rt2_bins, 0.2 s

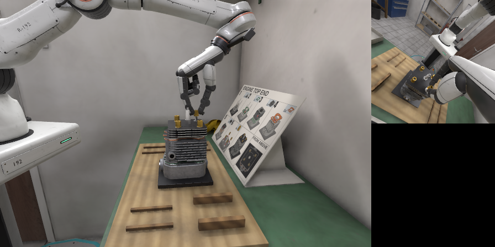R 606 185 1019, 0 0 -100, -95 -31 0, 1, tips 21 49 176, 23 79 178, 9 64 89, -14 61 79, -31 59 72. Base. Camera 686 -410 1144, -18 94 -28, 98 18 -1

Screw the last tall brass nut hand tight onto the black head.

0 128 128 123 127 129 128 255 128 128 128 128 128 128 128 128 128 128 128 128 128 128 128 128 128 128
